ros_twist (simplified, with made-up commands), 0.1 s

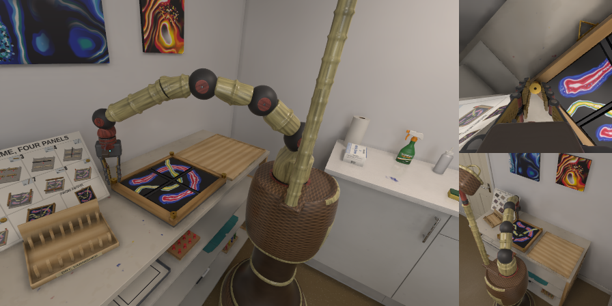R 708 410 927, 1 0 -100, -62 -79 0, 23. Base. Camera -106 883 1515, 41 -79 -45, -86 -51 10

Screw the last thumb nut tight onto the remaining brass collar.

twist: {linear: {x: -0.004, y: -0.002, z: 0.000}, angular: {x: 0.00, y: 0.02, z: -2.26}}
gripper: {position: 0.013}
cmd_vel: {linear: {x: 0.000, y: 0.000}, angular: {z: 0.00}}
